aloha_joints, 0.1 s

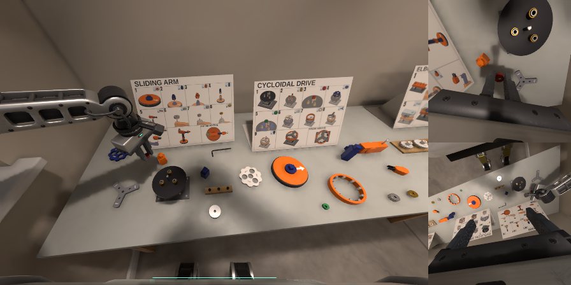R joints 156 1 -115 53 -24 115 -128, 340 -17 613, 0 0 -100, 0 100 0, 110. L joints 90 55 -104 110 -96 77 -56, 413 234 130, 1 1 -100, -93 37 -1, 19. Torso joints 458. Base. Head 0 49. Camera 118 0 528, 66 0 -75, 0 -100 0
[1.571, 0.952, -1.820, 1.920, -1.668, 1.337, -0.974, 0.17, 2.727, 0.020, -2.011, 0.922, -0.424, 2.015, -2.238, 1.00, 0.458, 0.000, 0.000, 0.000, 0.001, 0.849]

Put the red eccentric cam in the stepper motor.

[1.576, 0.891, -1.801, 2.064, -1.676, 1.368, -0.779, 0.00, 2.727, 0.019, -2.011, 0.919, -0.424, 2.016, -2.239, 1.00, 0.458, 0.000, 0.000, 0.000, 0.001, 0.849]
